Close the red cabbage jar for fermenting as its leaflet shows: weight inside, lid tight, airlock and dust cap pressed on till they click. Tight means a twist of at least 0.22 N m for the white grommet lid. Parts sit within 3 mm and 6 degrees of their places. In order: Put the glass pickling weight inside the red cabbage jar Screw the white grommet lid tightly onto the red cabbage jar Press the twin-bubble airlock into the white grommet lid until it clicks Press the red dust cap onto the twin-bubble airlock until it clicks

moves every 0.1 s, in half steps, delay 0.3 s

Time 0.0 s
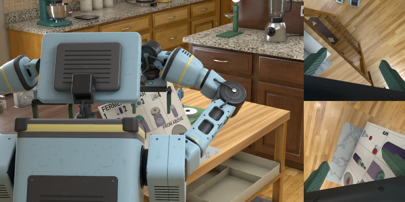C519 R495657667500600500400500508110e559638643 L411662656500600500400500508110e340636657

hold
R500494500 L500494500
R501482498e500482496 L501482498e506496507
R499464497502500501500e498466493 L499466497502500501500e508486507
R499450497e496456492 L501452498e509474505
R499450497e494456493 L501450498e508468501
R501458498e496460492 L501458498e503468497
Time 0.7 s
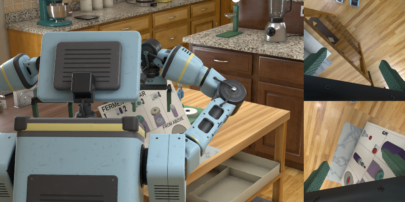C519 R495652667500600501400500508110e559634642 L411658656500600501400500508110e341634658

R501464498501500498500e498464493 L498464499502500501500e501470496
R500462500503500499500e497460490 L500462500e500466494
R500462500e497462490 L501464498e501466492
R501466498e497466490 L501466498e500470494
